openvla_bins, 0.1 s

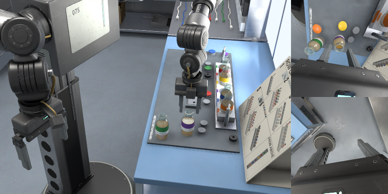R -240 124 857, 0 82 58, -54 49 -69, 110. L 161 45 1304, 1 82 58, 99 8 -12, 48. Base. Camera 915, 0 -82 -58

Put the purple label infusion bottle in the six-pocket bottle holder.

128 128 128 128 128 128 255 129 131 130 128 128 128 112 128 128 128
